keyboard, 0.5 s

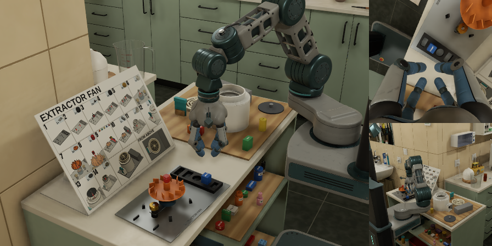R 58 695 1133, 0 100 0, -68 0 74, 33, tips 0 -26 157, 26 0 157, 0 26 157, -26 0 157. Base. Camera 797, -1 47 88, 100 1 0

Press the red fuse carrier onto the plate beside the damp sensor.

> d7 r10 w66 e16
